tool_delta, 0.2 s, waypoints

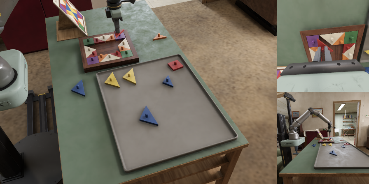R -138 704 1146, 0 100 0, 24 0 -97, 11. Base. Camera 800, -3 71 70, 100 5 0

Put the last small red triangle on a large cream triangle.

R501500500500500499489 B500498500
